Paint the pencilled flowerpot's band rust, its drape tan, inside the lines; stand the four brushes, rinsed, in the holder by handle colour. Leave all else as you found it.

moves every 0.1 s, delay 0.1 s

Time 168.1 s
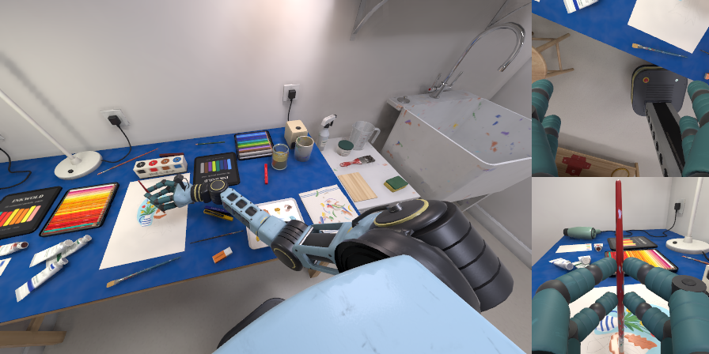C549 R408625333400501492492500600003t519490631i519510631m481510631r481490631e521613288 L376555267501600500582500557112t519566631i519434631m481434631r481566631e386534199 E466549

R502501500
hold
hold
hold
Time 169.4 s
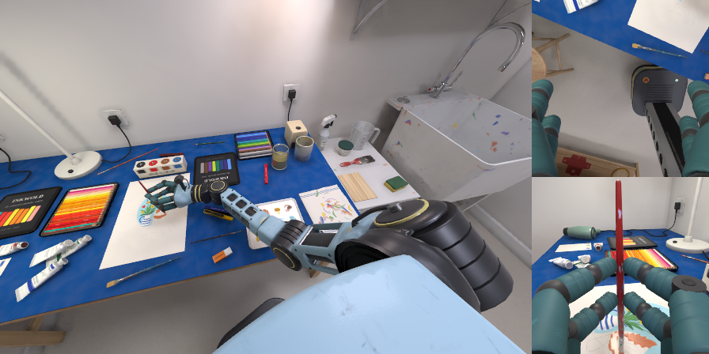C549 R407626333400501492492500600003t519490631i519510631m481510631r481490631e520613288 L376555267501600500582500557112t519566631i519434631m481434631r481566631e386534199 E466549

R499499498
R499499497
R499499497
R499499497
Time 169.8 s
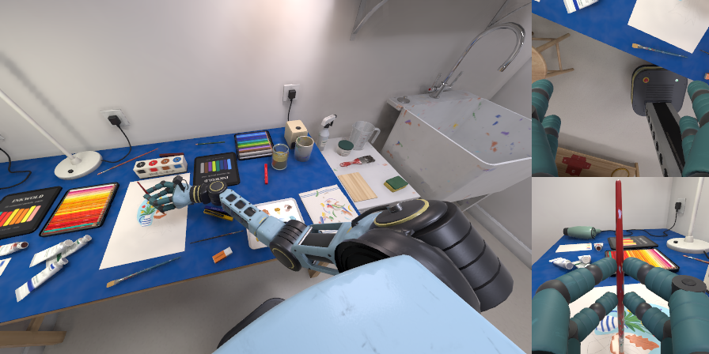C549 R406626332400501492492500600003t519490631i519510631m481510631r481490631e519613288 L376555267501600500582500557112t519566631i519434631m481434631r481566631e386534199 E466549

R499499498
R498499498
R498499498
R497500498
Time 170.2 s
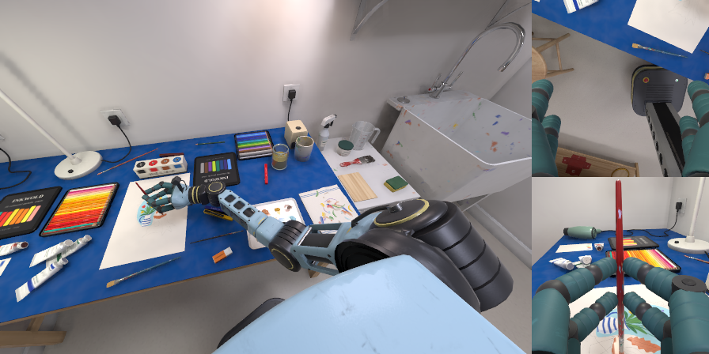C549 R405626332400501492492500600003t519490631i519510631m481510631r481490631e519613288 L376555267501600500582500557112t519566631i519434631m481434631r481566631e386534199 E466549

R497500498
R498499498
R499499498
hold
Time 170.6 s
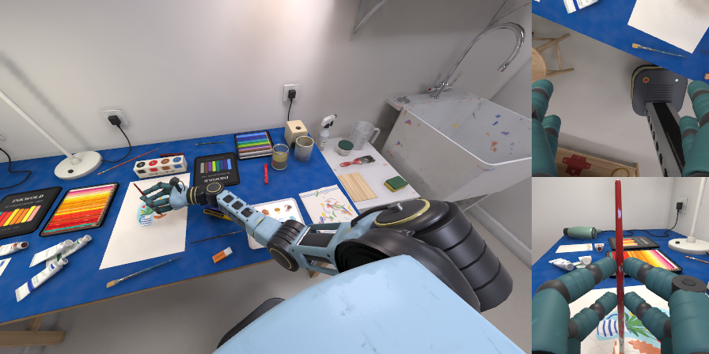C549 R404626331400501492492500600003t519490631i519510631m481510631r481490631e518612288 L376555267501600500582500557112t519566631i519434631m481434631r481566631e386534199 E466549

hold
R501498500
R501497500
R502496499
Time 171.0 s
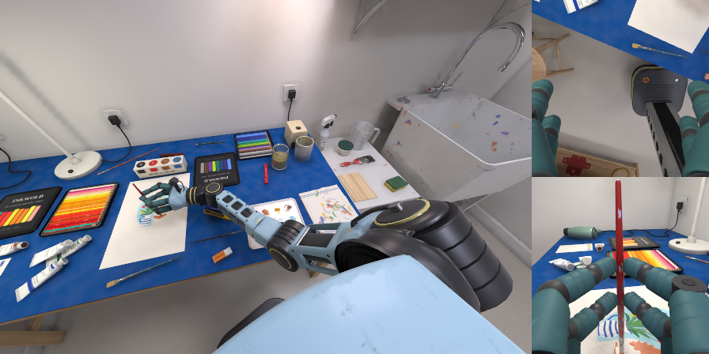C549 R404626331400501492492500600003t519490631i519510631m481510631r481490631e518612288 L376555267501600500582500557112t519566631i519434631m481434631r481566631e386534199 E466549

R503495499
R506496501
R509497503
R512499505
